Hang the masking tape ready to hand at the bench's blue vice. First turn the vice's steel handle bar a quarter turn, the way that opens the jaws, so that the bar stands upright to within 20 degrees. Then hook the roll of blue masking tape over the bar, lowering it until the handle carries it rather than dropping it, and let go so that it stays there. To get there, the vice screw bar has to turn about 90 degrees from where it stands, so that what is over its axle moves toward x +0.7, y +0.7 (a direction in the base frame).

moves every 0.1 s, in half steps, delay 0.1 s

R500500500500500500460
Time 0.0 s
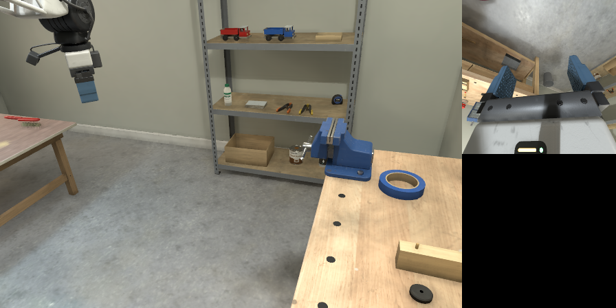C528 R406564455500600500459500591094e376468308

R518506500500496498460
R545516502501492494460
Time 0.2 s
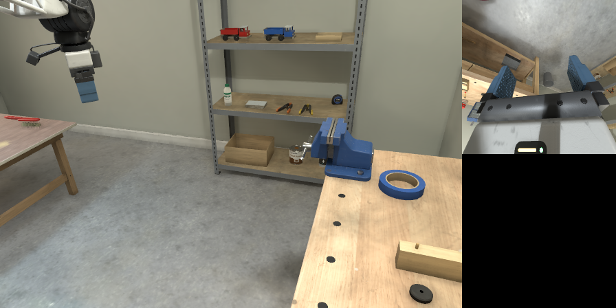C528 R407565455501600500458500591091e376468309

R573526502502488492460
R596532503505484489463
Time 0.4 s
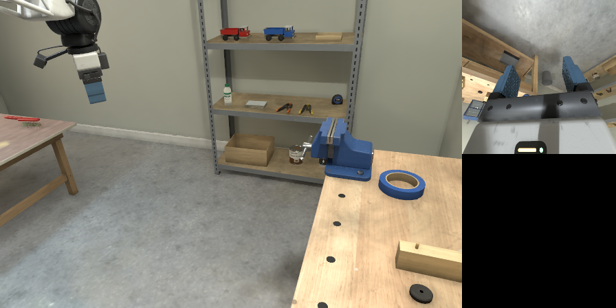C528 R412567455503600501456501590070e376469309

R608536502505480487500
R610538502505480487500
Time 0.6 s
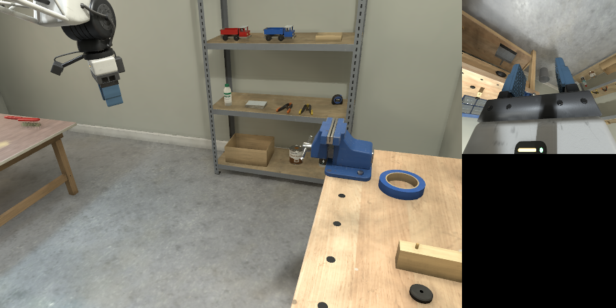C528 R425571456507600503448501586054e379470313

R610538502505480487500
R610536502505480487500
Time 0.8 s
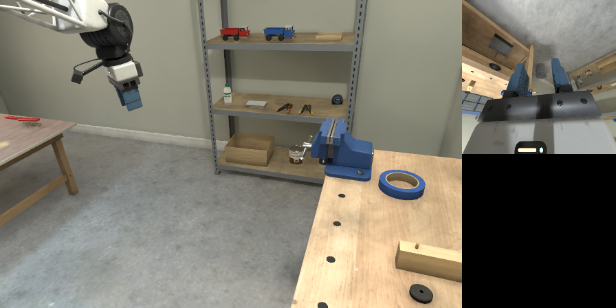C528 R437575456511599506442502582040e382471316

R610536504503480486500
R610536504504480484500
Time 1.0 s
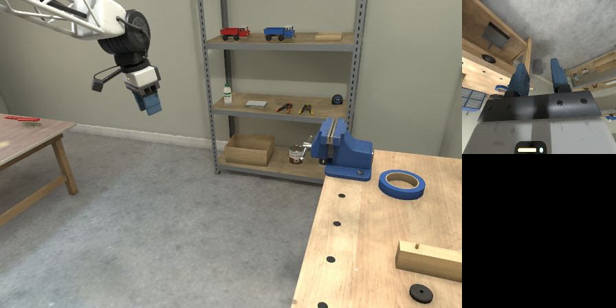C528 R449579457515599508437504577040e385472319

R610538502505482485500
R610536502505480487500
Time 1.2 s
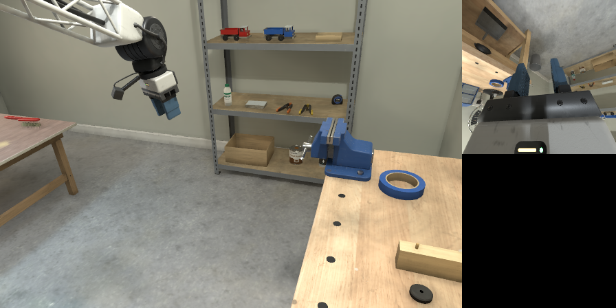C528 R460583457520598511432506573040e388473322

R610536504505480487500
R610536504505480485500
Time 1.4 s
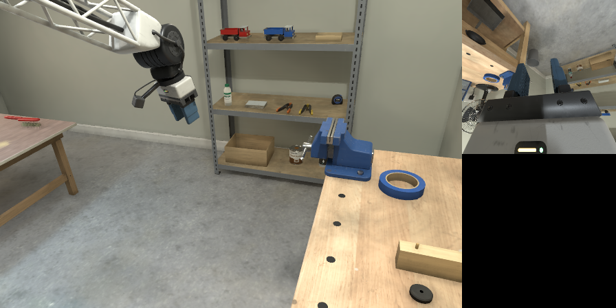C528 R472587458523596514427508568040e392475325

R610536504505480485500
R610536504505480487500
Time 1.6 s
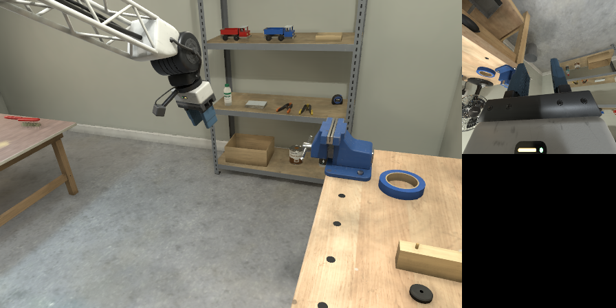C528 R483591458526595517422510562040e396477329

R610538502505482487500
R610536504505482487500
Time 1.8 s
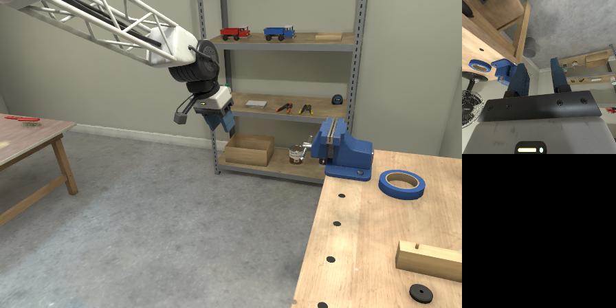C528 R495595459529593521419513557040e402479332

R610536504505480487500
R610536504505480485500
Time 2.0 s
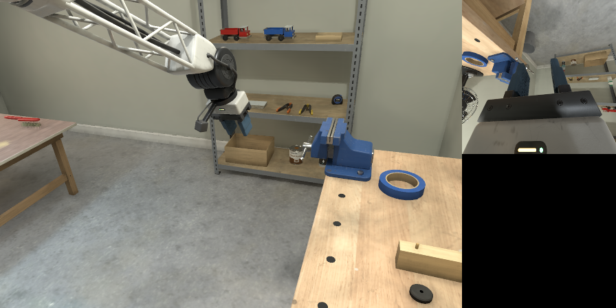C528 R506599459531592524415515551040e407481336

R610534504505480485500
R608536504503480486500
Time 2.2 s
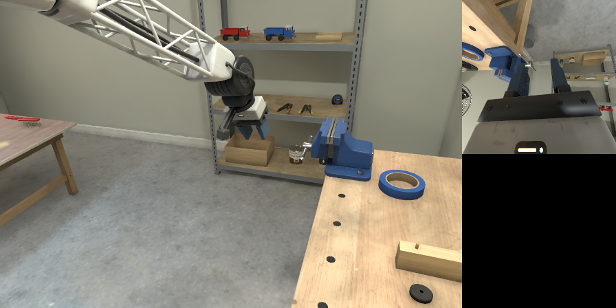C528 R518602460534590528413519545040e413484339

R605540507505482487500
R600546510505484487500
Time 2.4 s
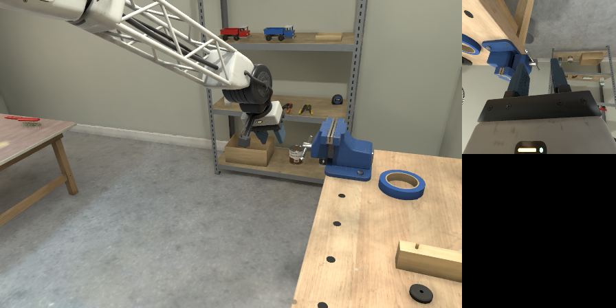C528 R529606461536588532411522539040e420487342

R583550515504488491500
R562552518501492494500
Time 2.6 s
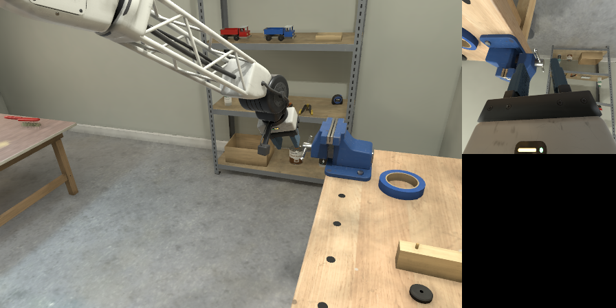C528 R538612462537586535410525535040e426491346

R539544519
R522532513500498498500
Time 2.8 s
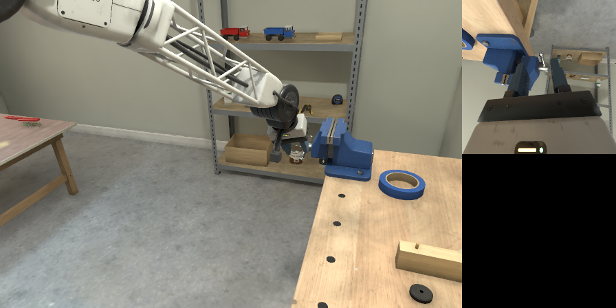C528 R542617464538586535409526534040e430495349

R508516508
hold
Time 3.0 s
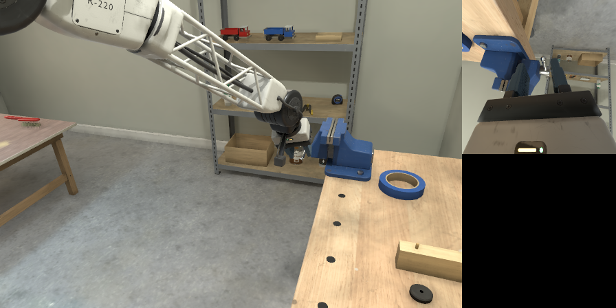C528 R544619465538585536409526533040e432496350

R500502500
hold
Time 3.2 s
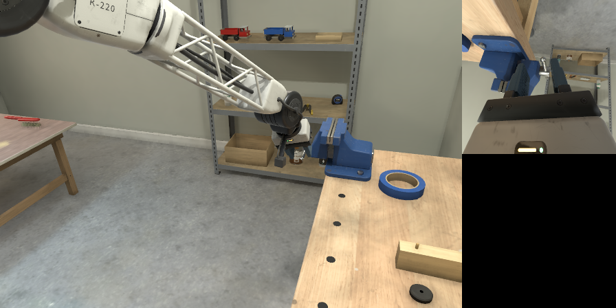C528 R544619465538585536409526533040e432496350

hold
R504520509
R508538518500502500500
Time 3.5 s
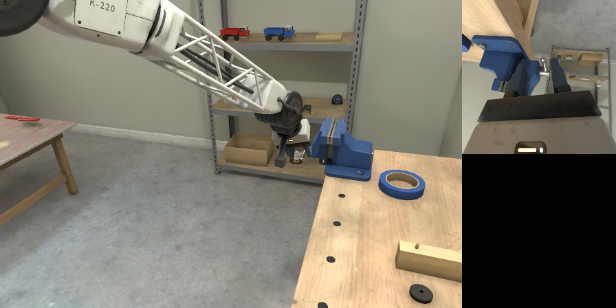C528 R544620466538585536409526533040e432497351

R510548521
R512538517
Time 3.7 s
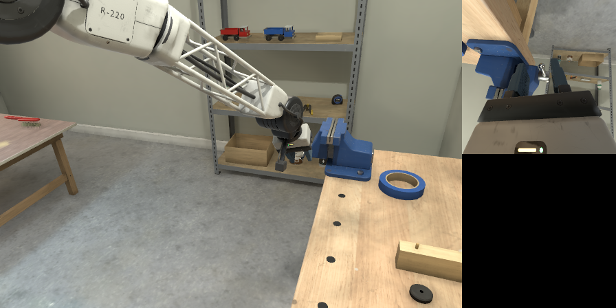C528 R545625468538585535410526534040e435500354

R509530512
R506520508
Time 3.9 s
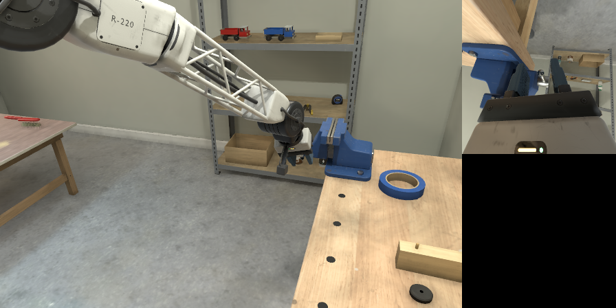C528 R546629469538585535410526534040e436502356

R503508505
hold
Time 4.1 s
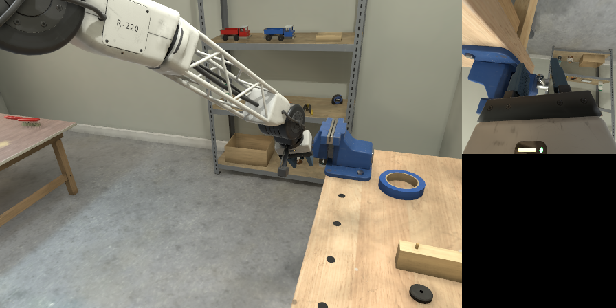C528 R547630470538585535410526534040e437502357

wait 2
R500500500500500500460
hold
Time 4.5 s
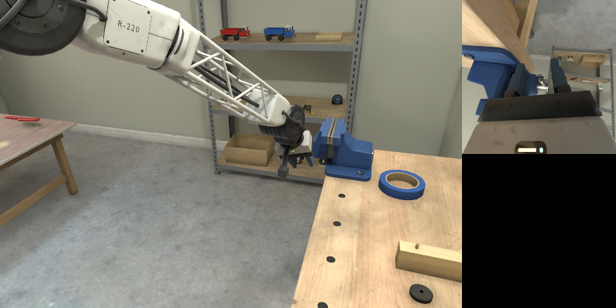C528 R547630470538585535410526534040e437502357

hold
hold
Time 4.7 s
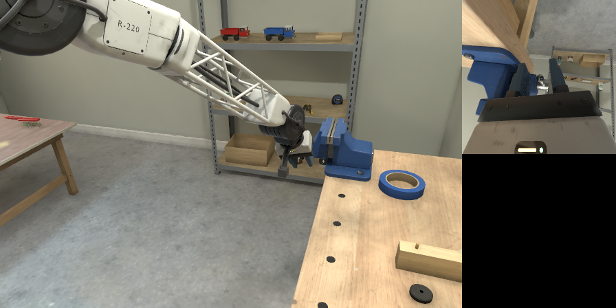C528 R547630470538585535410526534021e437502357

hold
hold
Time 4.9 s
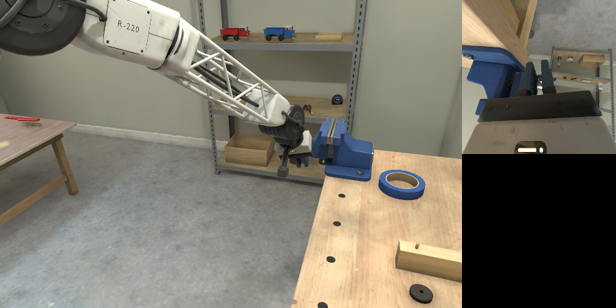C528 R546630470538585535410526534012e437502357

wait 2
R502494498496500501500
R502482498488496506500
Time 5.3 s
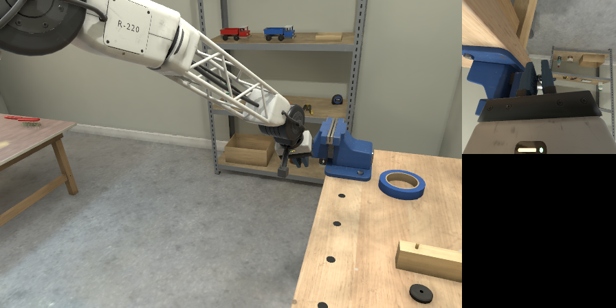C528 R546630470538586534410526534012e437502357

R502470500479494510500
R503460505473492510500
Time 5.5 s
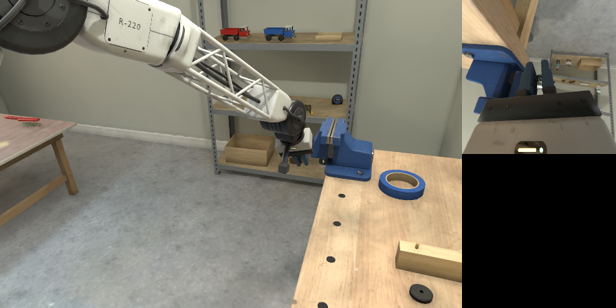C528 R546627470533590529408525530012e438502358

R506456510471492512500
R507456516470492514500
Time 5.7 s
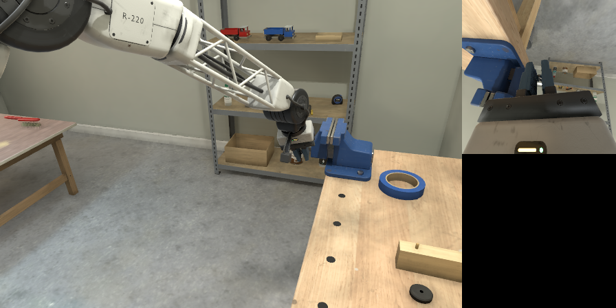C528 R546623471528594519406523525012e439502360

R510458521470492516500
R511462525470492516500
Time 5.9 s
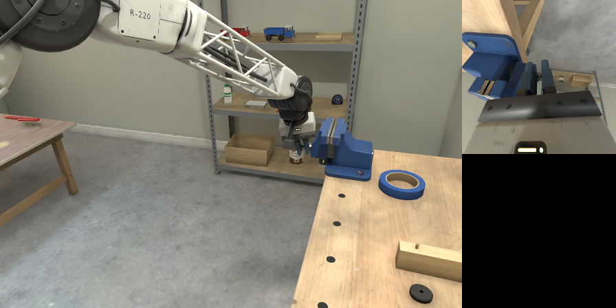C528 R547619472522597509404520520012e441503363

R512466529472494516500
R513470534471494518500
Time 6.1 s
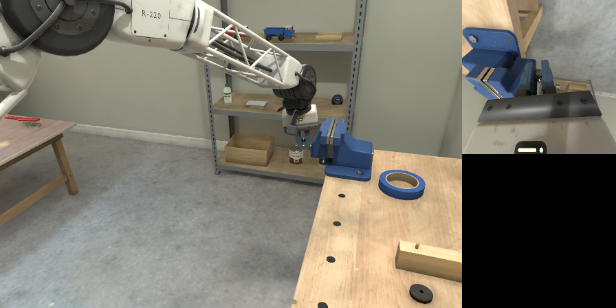C528 R548615475515599498402515516012e443506368

R514476536471494518500
R516482538473496519500
